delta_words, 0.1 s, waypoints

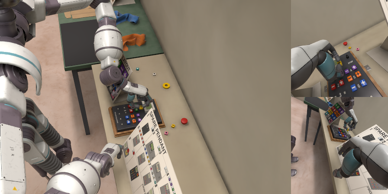R -136 1217 699, 2 100 6, 37 -6 93, 70, tips 21 13 153, 30 103 155, 6 104 155. L -4 1225 1038, 15 98 -13, -97 13 -20, 3, tips 24 -40 133, 28 -72 136, 9 -56 79. Base. Camera 2094, 1 74 67, 100 -1 0

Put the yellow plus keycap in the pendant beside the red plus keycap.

R right 0 tipaway 0t500500500i500500500m500500500 L left 82 down 34 away 6 ccw 5 tipright 4 close 3t502490496i501509496m500501501
